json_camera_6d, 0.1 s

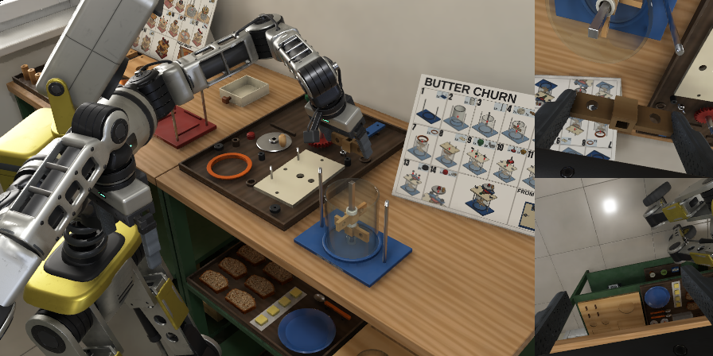R -212 100 988, 7 81 58, -71 -37 60, 110. L 169 -73 1341, 37 55 75, -69 -38 62, 93. Base. Camera 970, -7 -81 -58
{"right": {"position": [-0.212, 0.100, 0.988], "rotation": [-0.702, 0.451, -0.551, -0.709, -0.366, 0.603], "gripper": 0.110}, "left": {"position": [0.169, -0.073, 1.341], "rotation": [-0.623, 0.745, -0.239, -0.690, -0.380, 0.616], "gripper": 0.093}, "base": [0.000, 0.000, 0.000]}

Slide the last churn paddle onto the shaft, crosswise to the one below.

{"right": {"position": [-0.212, 0.100, 0.989], "rotation": [-0.702, 0.452, -0.551, -0.709, -0.366, 0.603], "gripper": 0.110}, "left": {"position": [0.169, -0.058, 1.328], "rotation": [-0.624, 0.744, -0.240, -0.689, -0.379, 0.617], "gripper": 0.083}, "base": [0.000, 0.000, 0.000]}
